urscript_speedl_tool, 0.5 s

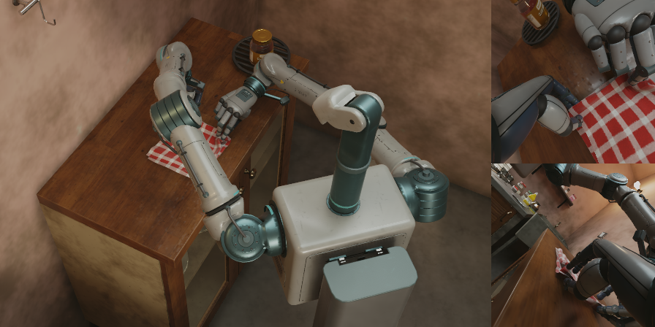R -37 1433 1220, -49 79 -38, -41 -59 -69, 17, tips 15 31 122, 23 63 123, 6 64 123, -9 32 78, -18 32 70. L -142 1431 1284, -21 91 -35, -47 -41 -78, 17, tips 15 -31 122, 24 -63 123, 6 -64 123, -9 -31 78, -18 -32 68. Camera 2358, 1 79 61, 100 -1 0

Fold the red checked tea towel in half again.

speedl(in_tool([0.000, -0.006, -0.007, 0.00, 0.00, 0.00]), a=5) # right
rq_move(212) # right
set_thumb([0.000, 0.002, 0.000]) # right
set_index([0.000, 0.000, 0.000]) # right
set_middle([0.000, 0.000, 0.000]) # right
set_ring([0.000, 0.000, 0.000]) # right
set_little([0.000, 0.000, 0.000]) # right
speedl(in_tool([0.000, -0.004, -0.009, 0.00, -0.01, 0.00]), a=5) # left
rq_move(211) # left
set_thumb([0.000, 0.000, 0.000]) # left
set_index([0.000, 0.000, 0.000]) # left
set_middle([0.000, 0.000, 0.000]) # left
set_ring([0.000, 0.000, 0.000]) # left
set_little([0.000, 0.000, 0.000]) # left
